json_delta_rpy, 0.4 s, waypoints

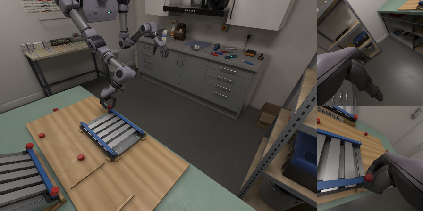R 539 -338 71, 1 0 -100, -60 -80 0, 22, tips 16 29 124, 22 66 126, 5 65 126, -12 43 56, -28 41 51. L 410 260 214, 0 0 -100, -100 0 0, 96, tips 15 12 123, 26 -105 124, 5 -106 125, -16 -106 122, -40 -102 103. Base. Camera 1247 -706 634, -52 61 -60, 75 66 2

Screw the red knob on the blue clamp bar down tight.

{"right": {"position": {"x": -0.1, "y": 0.4, "z": 0.3}, "rotation": {"roll": -0.2, "pitch": 0.0, "yaw": 44.9}, "grip": 0.34, "thumb": {"thumb_x": 0.0, "thumb_y": -5.3, "thumb_z": 0.0}, "index": {"index_x": 0.1, "index_y": 5.6, "index_z": -0.9}, "middle": {"middle_x": 0.0, "middle_y": 6.2, "middle_z": -1.0}, "ring": {"ring_x": 0.0, "ring_y": -3.0, "ring_z": 6.0}, "little": {"little_x": 0.0, "little_y": -1.0, "little_z": 4.0}}, "left": {"position": {"x": 0.2, "y": 0.3, "z": -0.5}}, "base": {"forward": 1.2, "left": 0.3, "turn_left": 0.0}}
